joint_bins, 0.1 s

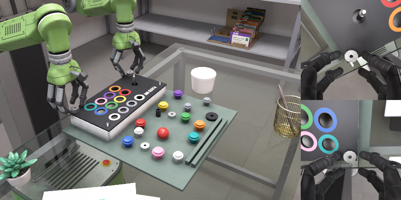R joints -13 -61 79 90 52 -138 156, 314 -142 70, 0 0 -100, 0 -100 0, 35, tips 19 -27 146, 18 24 146, -18 22 146, -18 -22 146. L joints -14 -62 83 85 130 135 -157, 320 137 67, 0 0 -100, -52 -86 0, 38, tips 19 27 147, 18 -27 146, -18 -23 147, -18 23 147. Torso joints 657. Base. Camera 912 -600 551, -47 69 -55, 84 55 -2

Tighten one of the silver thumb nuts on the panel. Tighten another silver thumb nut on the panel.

131 133 123 131 132 123 88 64 128 128 128 128 128 128 128 128 128 128 128 128 125 134 121 133 124 134 167 75 128 128 128 128 128 128 128 128 128 128 128 128 128 128 128 128
